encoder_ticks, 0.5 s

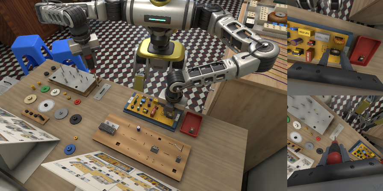R joints 96 67 -76 128 -76 104 -155, 328 -249 188, 0 0 -100, -61 79 0, 29. L joints 92 37 -106 109 87 -75 60, 404 125 25, 0 0 -100, 21 98 0, 34. Torso joints 368. Base. Camera 838 124 673, -61 -17 -77, -24 97 -2
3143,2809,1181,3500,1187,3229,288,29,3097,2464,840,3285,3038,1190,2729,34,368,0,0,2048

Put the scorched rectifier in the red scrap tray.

3143,2808,1181,3499,1187,3229,288,0,3092,2463,838,3284,3031,1193,2731,0,368,0,0,2048
